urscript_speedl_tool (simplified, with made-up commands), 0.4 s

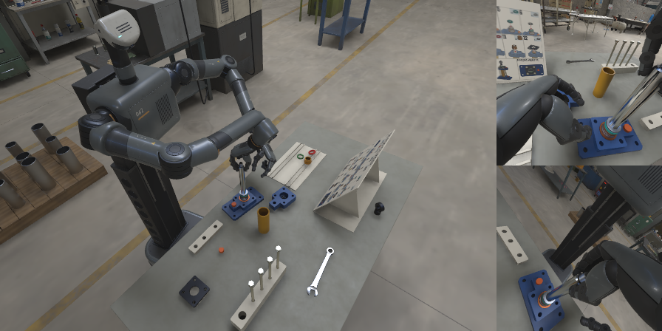R -75 821 817, -1 100 -1, -96 -1 26, 16, tips 17 29 124, 25 62 125, 6 62 124, -14 43 56. L -1 921 886, -50 72 -49, -76 -9 65, 24, tips 17 -19 123, 26 -75 125, 6 -44 73, -13 -41 65. Base. Camera 1839, -4 70 71, 100 6 0

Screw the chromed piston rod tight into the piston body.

right: speedl(in_tool([0.000, 0.000, 0.000, 0.00, 0.00, 0.00]), a=5)
right: rq_move(250)
right: set_thumb([0.000, 0.000, 0.000])
right: set_index([0.000, 0.000, 0.000])
right: set_middle([0.000, 0.000, 0.000])
right: set_ring([0.000, 0.000, 0.000])
left: speedl(in_tool([0.004, 0.004, 0.076, 0.00, 0.00, 0.00]), a=5)
left: rq_move(166)
left: set_thumb([0.000, 0.016, 0.000])
left: set_index([0.000, -0.015, 0.001])
left: set_middle([0.000, 0.000, 0.004])
left: set_ring([0.000, 0.000, 0.006])
set_base([0.000, 0.000, 0.000])
